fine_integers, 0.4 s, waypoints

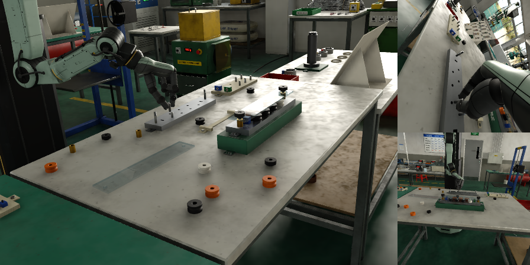R 460 215 54, 35 -3 -94, 34 94 10, 0, tips 19 44 148, 22 67 150, 8 54 76, -13 52 67. Base. Camera 1359 -639 435, -63 69 -37, 75 65 -6
46031,21463,5393,5065,27357,552,0,1911,4414,14844,2201,6678,14971,803,5368,7601,-1340,5179,6692,0,0,0

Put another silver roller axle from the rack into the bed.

45787,21382,5035,5069,27351,530,20,2009,4919,14692,2289,6147,14780,800,5371,7593,-1340,5181,6809,-9,0,0
